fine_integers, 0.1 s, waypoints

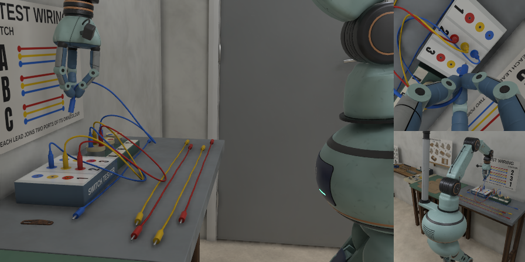R 589 84 207, 6 11 -99, 99 12 7, 0, tips 0 -5 147, 9 5 147, -6 4 148. Base. Camera 224 885 308, 13 -97 -22, -99 -14 0
58941,8412,20709,-20555,-23346,-1851,0,0,-516,14729,919,533,14670,-576,433,14795,0,0,0

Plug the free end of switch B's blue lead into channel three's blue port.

63775,5683,13632,-21608,-23326,-612,0,0,250,14337,118,79,14235,458,-261,14158,23,-1,4
